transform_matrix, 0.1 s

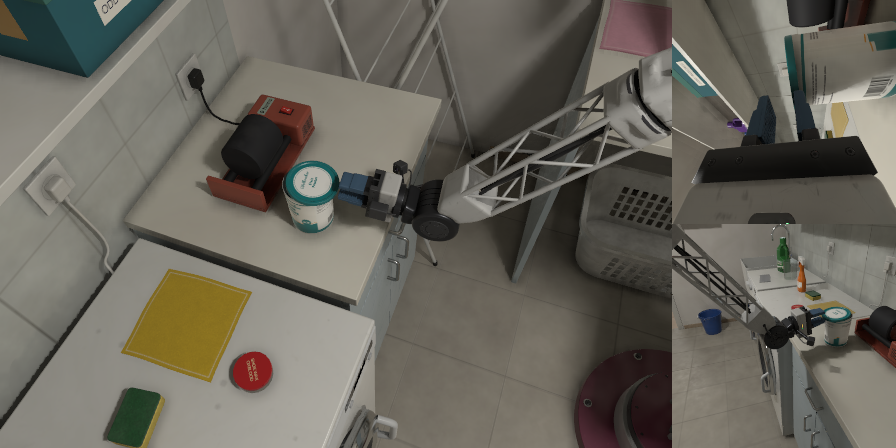R 998 114 135, 99 11 12, 12 1 -99, 26. Camera 717 709 957, 27 -50 -82, -92 -38 -6
matrix: 0.113 0.118 0.987 0.998 -0.994 0.014 0.112 0.114 -0.001 -0.993 0.119 0.135; gripper: 0.026

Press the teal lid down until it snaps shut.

matrix: 0.113 0.118 0.987 1.005 -0.994 0.014 0.112 0.114 -0.001 -0.993 0.119 0.141
